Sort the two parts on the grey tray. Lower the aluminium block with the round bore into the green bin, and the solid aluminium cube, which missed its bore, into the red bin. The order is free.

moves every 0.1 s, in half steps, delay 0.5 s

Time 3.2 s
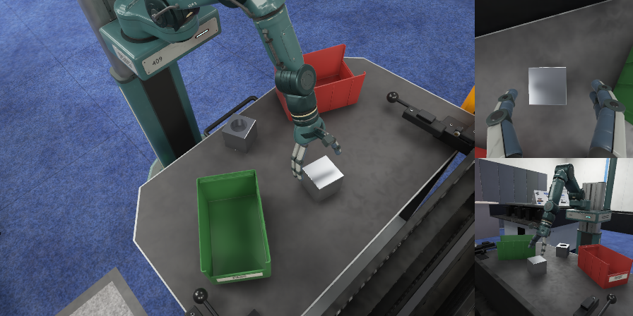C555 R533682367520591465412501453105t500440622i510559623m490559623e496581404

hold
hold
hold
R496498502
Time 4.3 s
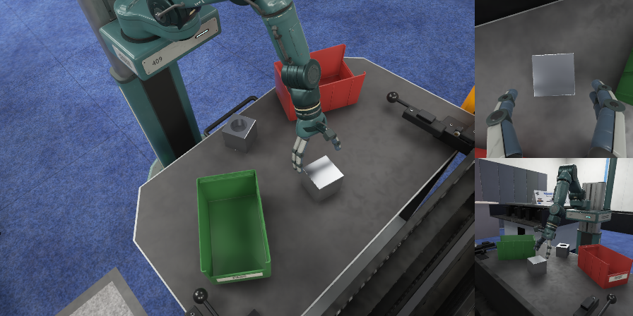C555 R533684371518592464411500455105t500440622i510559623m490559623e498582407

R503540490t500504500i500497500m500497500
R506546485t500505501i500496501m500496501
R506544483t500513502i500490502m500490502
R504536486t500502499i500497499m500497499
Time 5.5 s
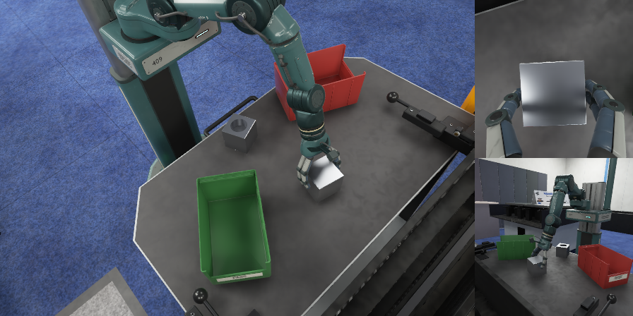C555 R536698365518592465411500455078t500453623i510546623m490546623e501596402

hold
R498496500t500535493i500471496m500471496
R496486500
R498470504i500471495
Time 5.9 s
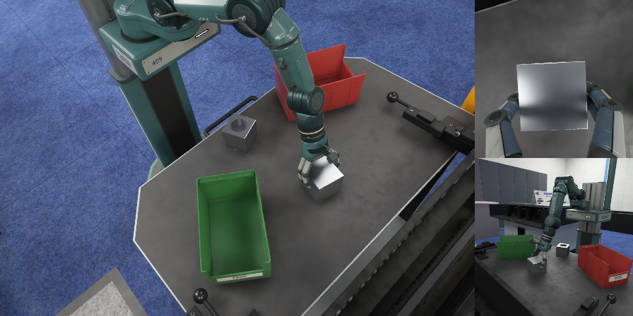C555 R536698365518592464411500455072t500455622i510541623m490542623e501596402

R498450518m500471495
R498436540500498498500
R499422562500490500500
R501420577500482500500
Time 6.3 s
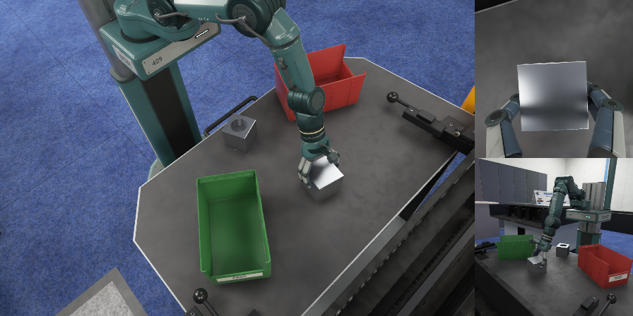C555 R536698365518592465411500455069t500457622i510541623m490541623e501596402

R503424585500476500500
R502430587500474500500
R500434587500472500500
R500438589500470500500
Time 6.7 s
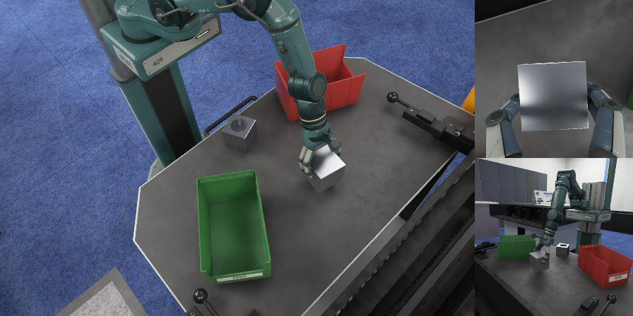C555 R537689370519592465412500453069t500457622i510541623m490541623e500589405

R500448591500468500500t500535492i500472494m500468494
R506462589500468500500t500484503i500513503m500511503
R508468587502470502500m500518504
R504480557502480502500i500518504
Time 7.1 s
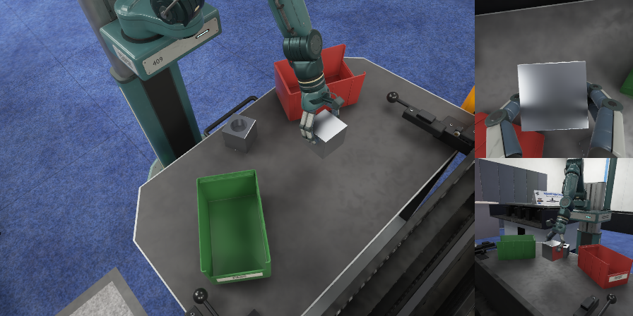C555 R539671389526592469423500436067t500458622i510538623m490541623e496570420

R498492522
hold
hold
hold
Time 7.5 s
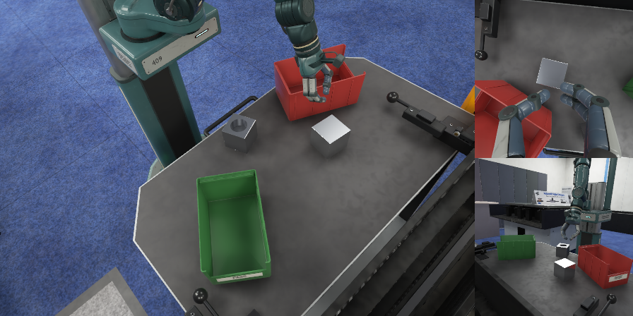C555 R540662406531591474437500422024t500481619i510520621m490520621e492563429

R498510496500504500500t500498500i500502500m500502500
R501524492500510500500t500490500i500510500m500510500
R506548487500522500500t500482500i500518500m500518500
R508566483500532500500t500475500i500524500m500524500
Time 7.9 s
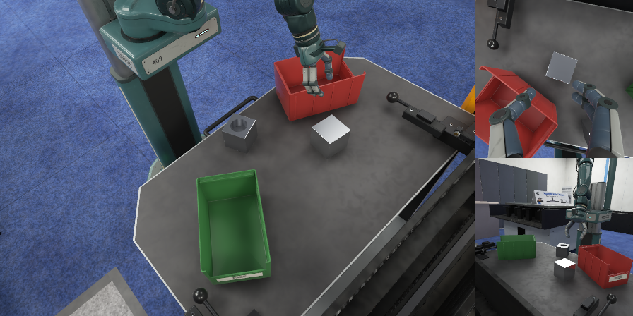C555 R541661411532592477442500419051t500466622i510533623m490533623e491561433

R508574483500538500500t500482500m500519500
R506570485500538498500i500511499
R504556486500528498500
R503538488500518498500
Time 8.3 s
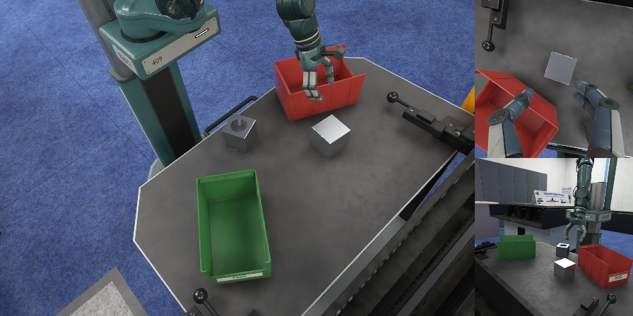C555 R541666409530592474435500424068t500458622i510541624m490541623e495565431

R499518494
R496504498500502500500
hold
hold
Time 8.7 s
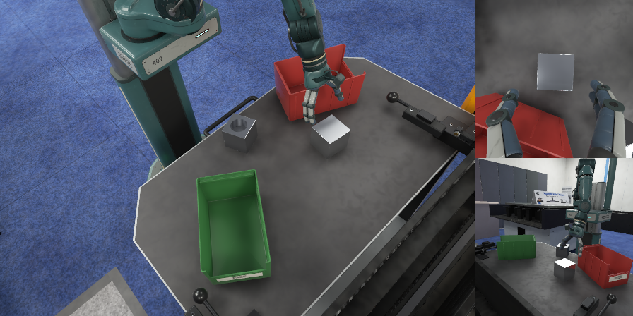C555 R543680406523592469420500441104t500440622i510558623m490559623e504575430

R500494500
R500496496t500503500i500498500m500497500
R503516494500502500500t500506502i500495502m500495502
R503540490t500503500i500497500m500497500
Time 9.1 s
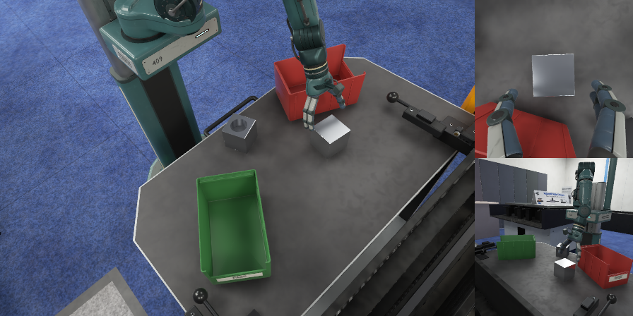C555 R544684404521592468416500445105t500440622i510559623m490560623e507579429

R506548487t500503501i500497501m500498501
R506544485t500512502i500490502m500491502
R506534487t500502499i500497499m500497499
R503526490500500498500t500504499i500494499m500495499
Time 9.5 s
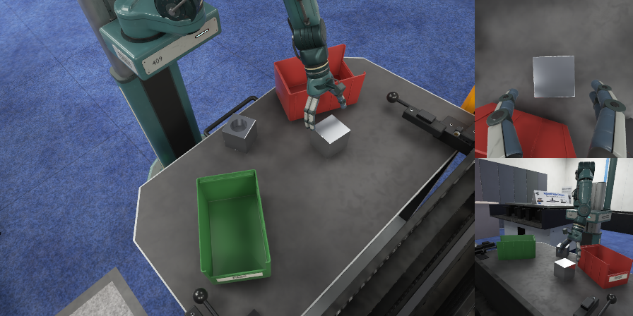C555 R544684404521592467416500445102t500441623i510558623m490558623e507579429

R501520494t500505498i500493498m500494498
R500514496t500507499i500490499m500491499
R500506498t500508499i500489499m500490499
Rt500507499i500494500m500489499
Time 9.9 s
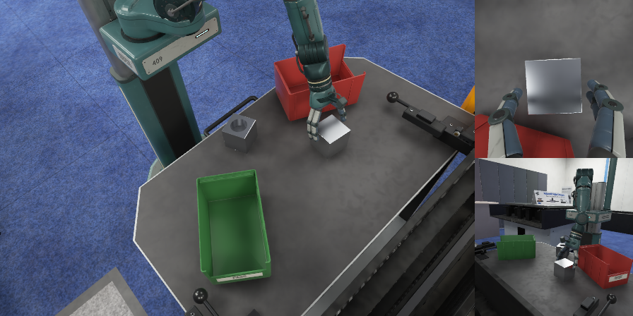C555 R546694401520592467416499446088t500449624i510552625m490553625e510588426

Rt500502500m500497500
R498498502t500514500i500486500m500488500
Rt500527498i500476498m500478499
Rt500531496i500472497m500474498
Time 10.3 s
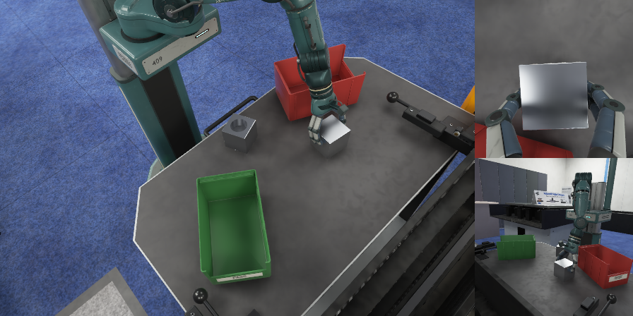C555 R547698399521592467416500446073t500455622i510543623m490544623e511593424

R498496502t500533494i500469495m500470496
R498486502t500534493
R498472502i500469495
R496454502
R494442501
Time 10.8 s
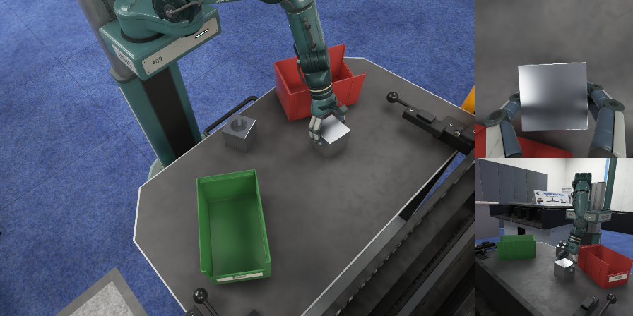C555 R547698399521592467416500446070t500457623i510542623m490542623e511593424

R492438501
R492450503
R492470503
R494488501
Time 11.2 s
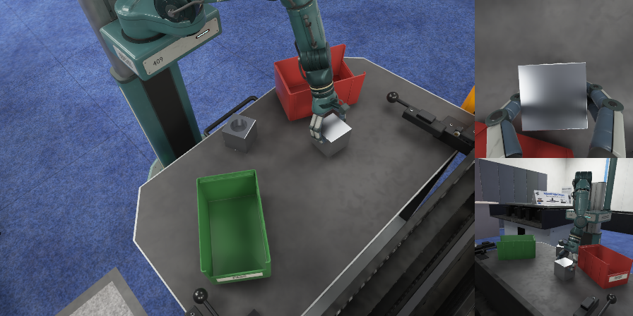C555 R548694400521592468416500446069t500457623i510541623m490541623e510589425

hold
hold
R494480503
R493464505500498500500
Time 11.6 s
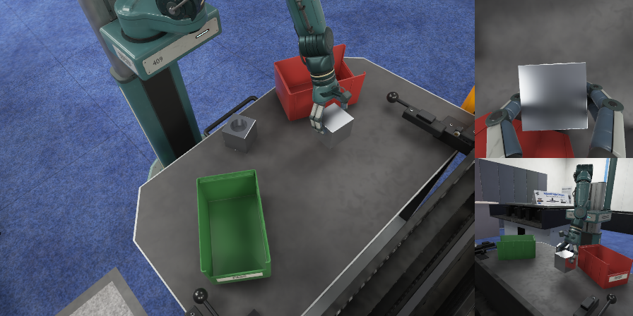C555 R547685400521592468416500446069t500457622i510541623m490542623e508582426

R493444509500492500500
R492430517500484500500
R492418531500474500500
R491414547500466500500
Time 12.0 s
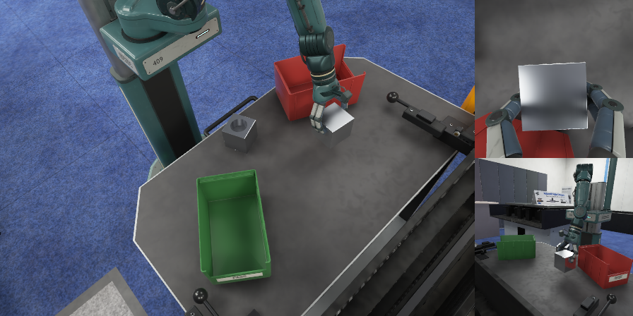C555 R547684399521592468416500446069t500457622i510541623m490542623e507581427

R490422567500460498500
R489434579500456498500
R490452591500454500500
R489468597500452500500
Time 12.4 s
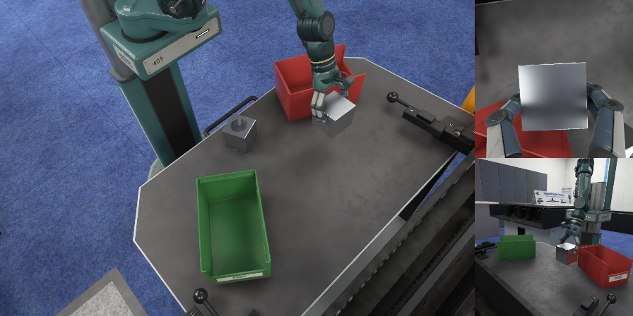C555 R547671403524592470422500437069t500457622i510541623m490542623e501571430

R491484602500454500500
R491496600500458500500
R490508591500464500500
R489514577500470500500
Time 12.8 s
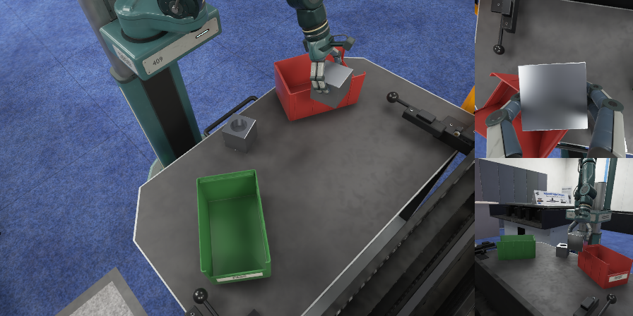C555 R546658419533592479445500416069t500457622i510541623m490542623e491560437

R490518555502480500500
R492518535502488498500
R492510517e513514506
hold
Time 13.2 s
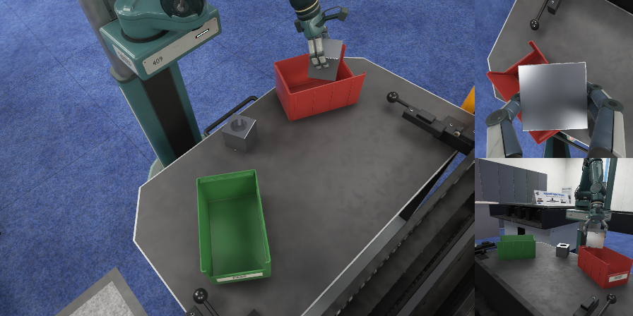C555 R545657437537592488471500404069t500457622i510541623m490542623e489558443

R490496503
hold
hold
hold
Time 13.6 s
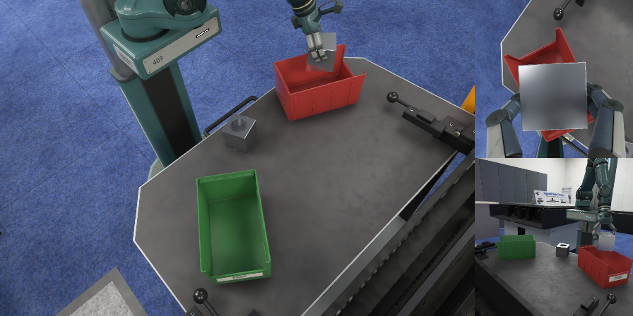C555 R545661448538592494484500401069t500457622i510541623m490542623e492560448

hold
R492498499
hold
R492498499
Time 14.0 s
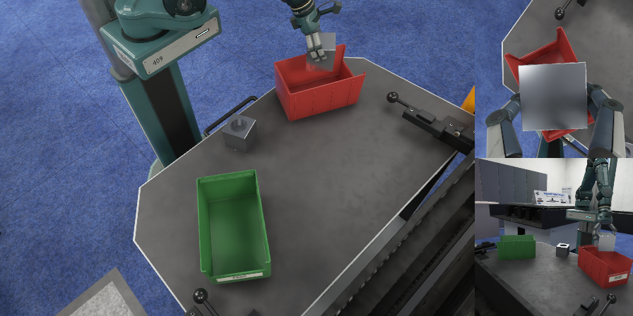C555 R545662448538592494484500401069t500457622i510541623m490542623e492560448

hold
hold
hold
R494516501
R496540502498500500500
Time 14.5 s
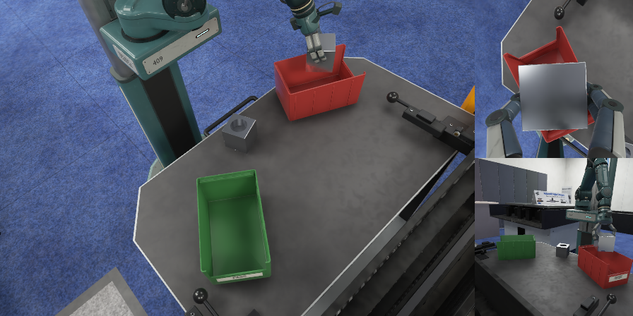C555 R544662448538592494484500401069t500457622i510541623m490542623e492560448

R494564499
R494580501
R492586501
R492582501
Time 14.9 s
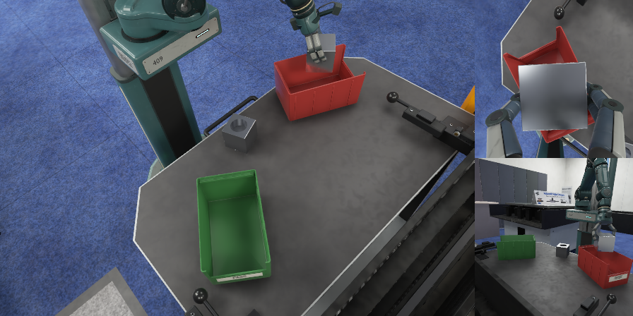C555 R545662448538592494484500401069t500457622i510541623m490542623e492560448

R492568499
R494554499
R494538499
R494524499
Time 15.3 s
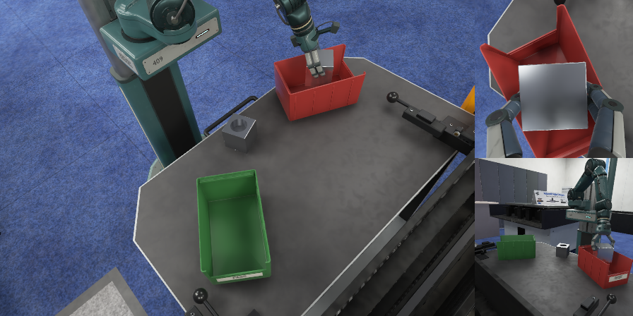C555 R545679448538592493484499401069t500457622i510541623m490542623e496572445

R496512500
R496504502
R496502502
R496502500
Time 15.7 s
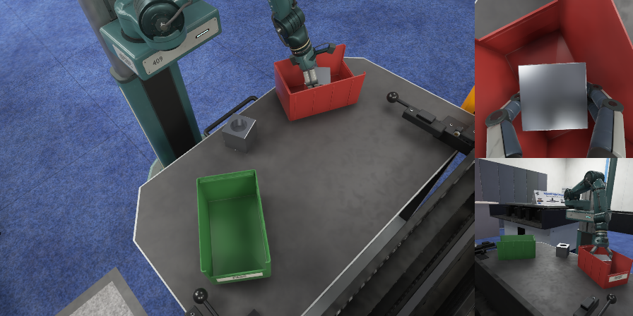C555 R544695448538592493484499401069t500457622i510541623m490542623e498590444

hold
hold
R498506500t500518499i500484499m500485499
R498504500t500499500i500500501m500500501
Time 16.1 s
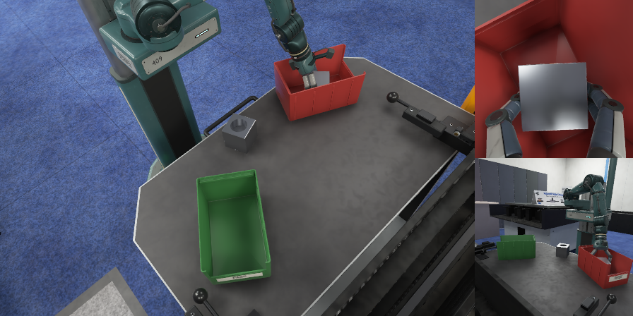C555 R544697448539592493484500401069t500457622i510542623m490542623e498593444

Rt500499500i500501500m500501500
Rt500497500i500502500m500503500
Rt500497500i500503500m500503500
Rt500492500i500507500m500507500
Ri500508500m500507500
Rt500495500i500505500m500504500
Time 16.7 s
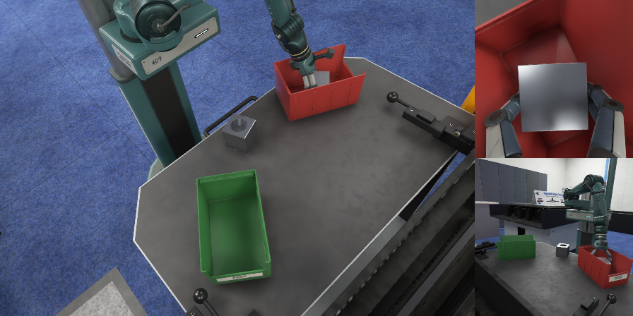C555 R544697448539592493484500401071t500456622i510542623m490542623e498593444

R496496500t500499500
R498494500
hold
hold
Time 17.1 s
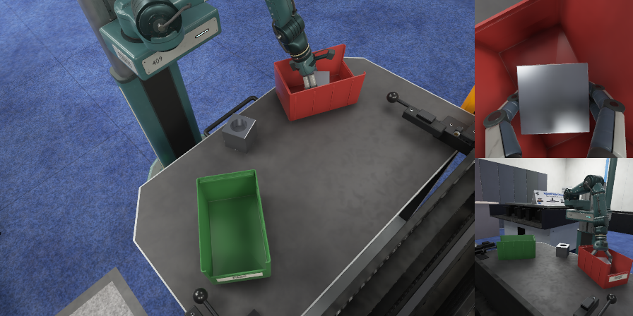C555 R544698448538592493484499401082t500451622i510548623m490548623e499593444

hold
R496480502
R496460502
R498438500
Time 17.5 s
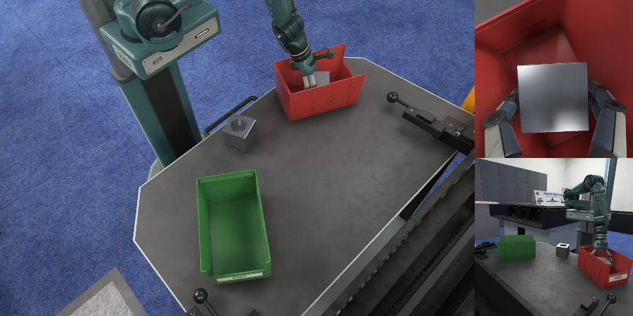C555 R544697448538592493484500401088t500448622i510551623m490551623e498593444

R496422500t500496500i500504500m500504500
R492408497500502502500t500492500i500508500m500509500
R483402492500504502500
R460416479502508502500
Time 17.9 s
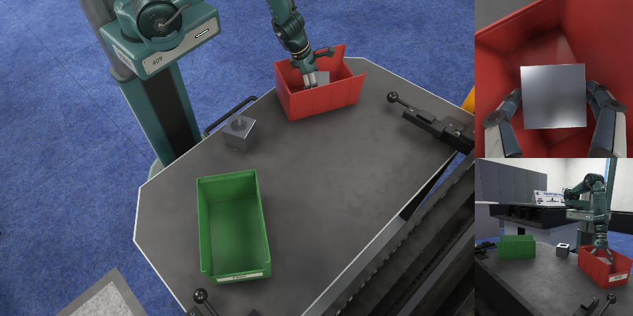C555 R544693448538592493484500401088t500448622i510551623m490551623e498589444

R433440466502510504500
R415464454500512504500
R405484449500512504500
R403498447502512504500
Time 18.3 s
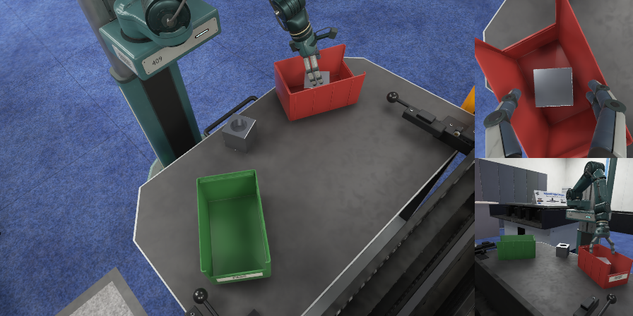C555 R544677447538592493483500401099t500443622i510557623m490557623e497576444

R403504449502512504500
R405510451501514506500
R405516451501514506500
R407522451502514504500
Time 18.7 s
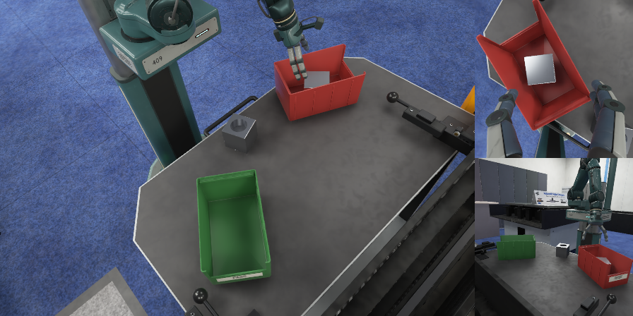C555 R527665438535593491475500403105t500440622i510559623m490560623e482561438

R407526451502512504500
R409532451502512504500
R413540454502512504500
R424544461502510504500e437540487
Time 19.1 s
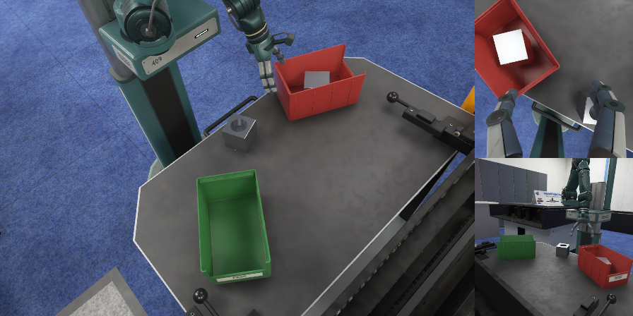C555 R510667429532594489467500406105t500440622i510559623m490560623e472560431

R437544467502508502500e445544492
R454536477e464538494
R472528485502502502500e478526496
R489516491e490516497
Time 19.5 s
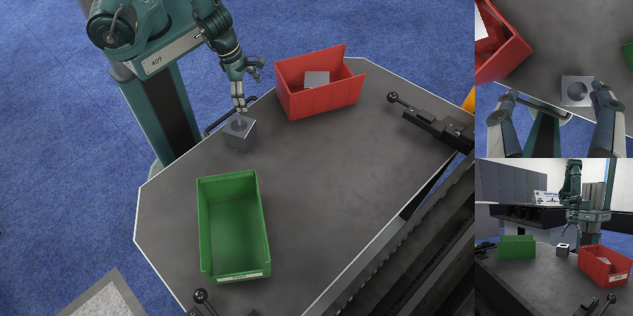C555 R489674417528595487457500410105t500440622i510559623m490560623e455566424

R496504496500502500500e496504500
hold
hold
hold
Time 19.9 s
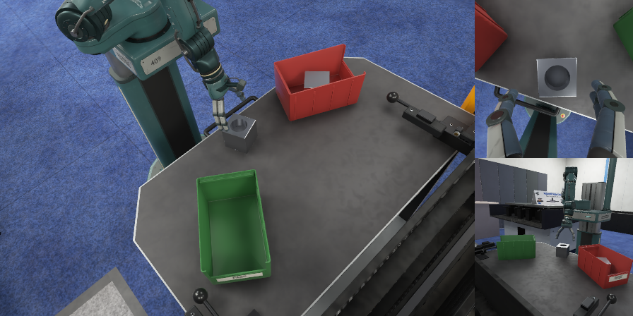C555 R479682412526596487454500411105t500440622i510559623m490560623e447572423

hold
R500502500
R502502500
hold
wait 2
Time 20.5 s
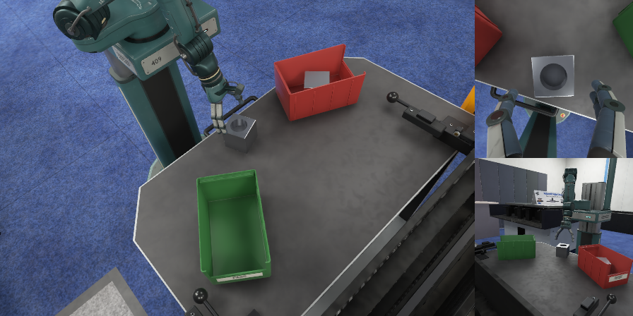C555 R478683411526596486453500412105t500440622i510559623m490560623e446574423

R500504498t500503501i500498501m500499501
R502512496t500510502i500493502m500493502
R509532495t500505500i500495500m500496500e525528491
R513552493e540546486
R513556491t500500499i500498499m500499499e542548485
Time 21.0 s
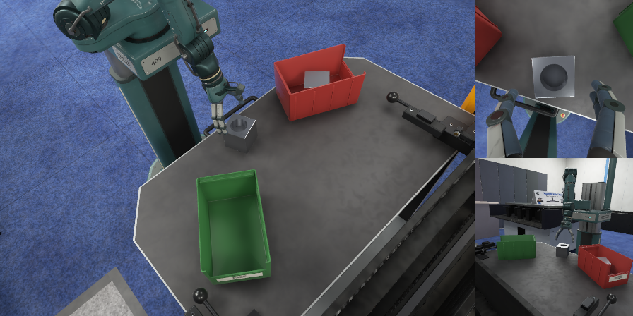C555 R479683411526596487453500412105t500440622i510559623m490560623e446574423

R511546493t500505499i500494499m500494499e534542488
R508532497t500509499i500489499m500490499e519530494
R504520498t500509500i500489500m500490500e510522497
R500510498t500508500i500488500m500489500e506508497
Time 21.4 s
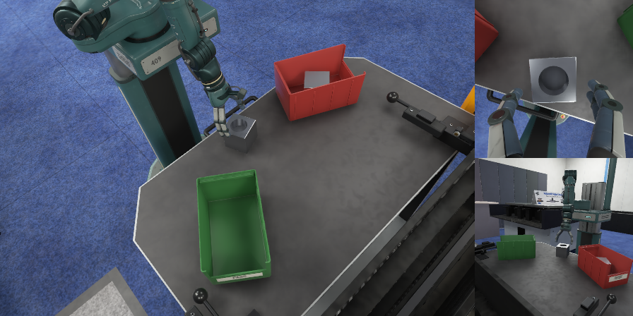C555 R480690410525596487453500412093t500446623i510553624m490555624e451580421

Rt500506500i500494500m500488500
Rt500499500i500501500m500489500
Rt500507501i500490500m500493500
Rt500522499i500480499m500484499
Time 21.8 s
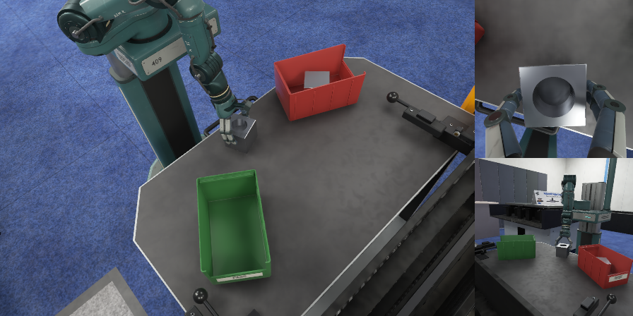C555 R482698409525596487453500412077t500453622i510544623m490546623e456587419

Rt500533496i500473497m500476498
R500498502
R500486502t500534493i500469495m500471496
R500472500
R500448498t500534493
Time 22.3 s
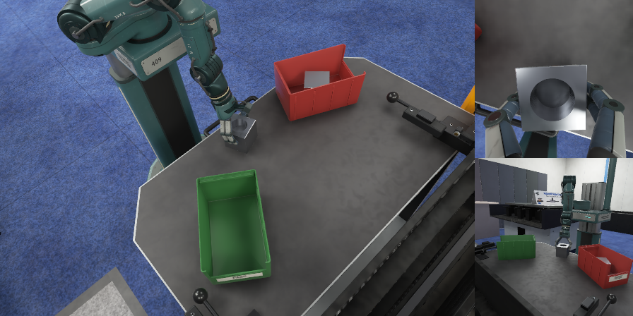C555 R482698409526596487453500412072t500455622i510542623m490542623e457587419

R497428494
R494404483
R493396469500502500500
R495404451500504500500
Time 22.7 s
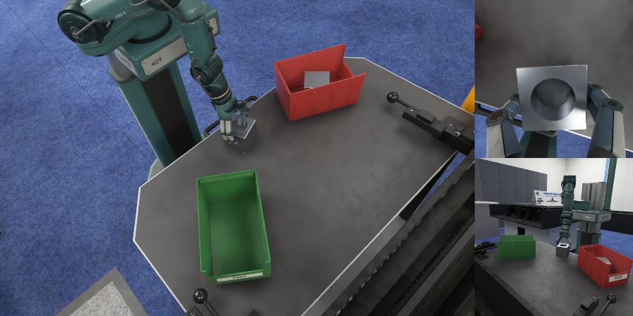C555 R482698409525596487453500412070t500457623i510541623m490541623e457587419

R495418435500504500500
R493432421498504500500
R492446413498504500500
R490458408500504500500
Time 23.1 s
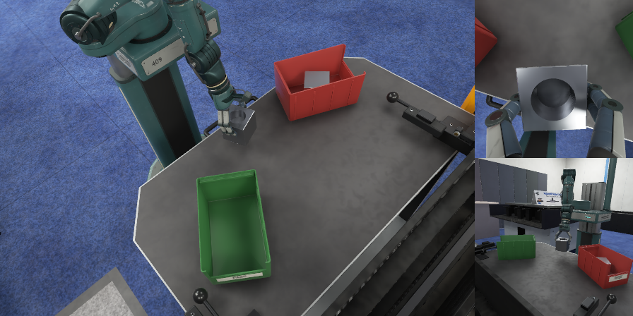C555 R482684407525596487453500412069t500457622i510541623m490541623e452574418

R491468404498504500500
R491478400498506500500
R489484398498506500500
R490490396
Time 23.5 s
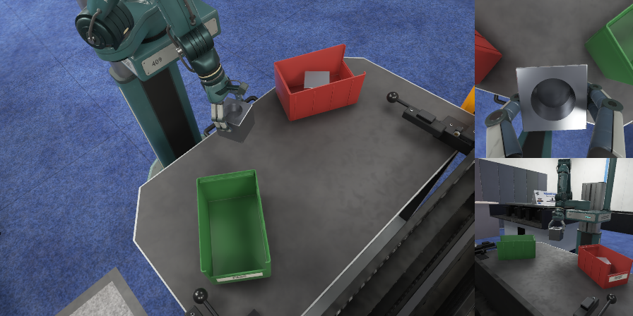C555 R481665391525596486451500413069t500457622i510541623m490541623e445557408

R490494396498504500500
R489496398498506500500
R491498402
R492500411498504500500
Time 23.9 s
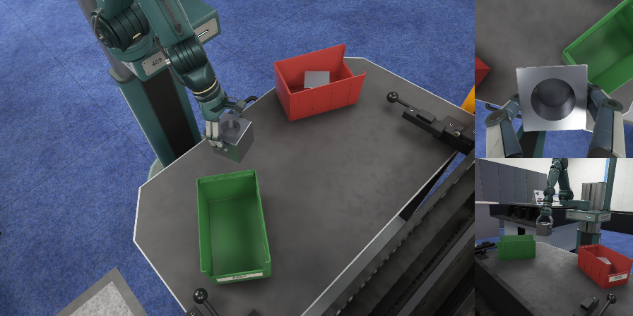C555 R481660371525596486448501415069t500457622i510541623m490541623e444557400

R493500423
R494498443
R496496461
R498494482498502500500
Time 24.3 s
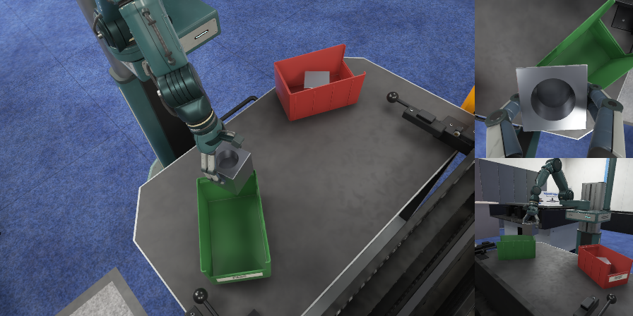C555 R479660351525596485446501416069t500457622i510541623m490541623e445562392

Re497506494
hold
hold
hold
